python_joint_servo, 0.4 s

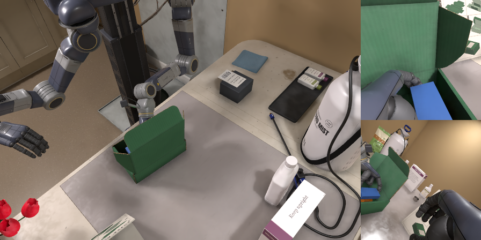R joints 102 47 -31 75 98 -115 -72, 274 -522 1000, 37 29 -88, 70 55 47, 31, tips 15 24 125, 21 70 126, 4 69 125, -13 70 121, -28 72 109. L joints -38 18 -31 84 -20 -59 88, 366 -234 818, 2 -57 -82, -100 -2 -1, 79, tips 15 2 125, 24 -92 125, 6 -92 126, -10 -43 56, -22 -42 51. Torso joints 579. Base. Camera 981 -417 1719, -55 34 -76, 59 81 -6
right.servo_j([1.784, 0.827, -0.534, 1.310, 1.704, -2.010, -1.253])
right.gripper.move(0.031)
right.move_thumb(0.015, 0.024, 0.125)
right.move_index(0.021, 0.070, 0.126)
right.move_middle(0.004, 0.069, 0.125)
right.move_ring(-0.013, 0.070, 0.121)
right.move_little(-0.028, 0.072, 0.109)
left.servo_j([-0.667, 0.318, -0.535, 1.470, -0.347, -1.033, 1.534])
left.gripper.move(0.079)
left.move_thumb(0.015, 0.002, 0.125)
left.move_index(0.024, -0.092, 0.125)
left.move_middle(0.006, -0.092, 0.126)
left.move_ring(-0.010, -0.043, 0.056)
left.move_little(-0.022, -0.042, 0.051)
torso.move(0.579)
base.move(0.000, 0.000, 0.000)

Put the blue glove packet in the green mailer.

left.servo_j([-0.668, 0.308, -0.537, 1.454, -0.358, -1.011, 1.548])
left.gripper.move(0.064)
left.move_thumb(0.016, -0.024, 0.126)
left.move_index(0.023, -0.075, 0.125)
left.move_middle(0.006, -0.079, 0.124)
left.move_little(-0.021, -0.041, 0.051)
